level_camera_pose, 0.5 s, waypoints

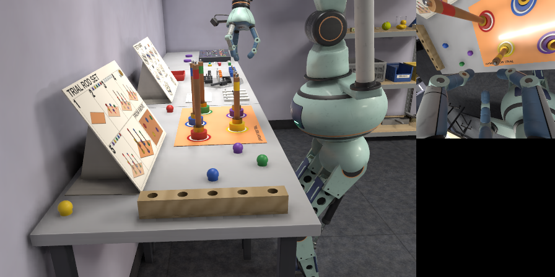R 98 172 1224, -6 93 -37, 69 31 66, 48, tips 0 -32 147, 28 16 147, -28 16 147. Base. Camera 433, -1 35 94, 100 4 0
R525543556494593463569531566048t500500500i500500500m500500500 B500500500

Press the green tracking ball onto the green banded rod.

R527560515498598483524517595048
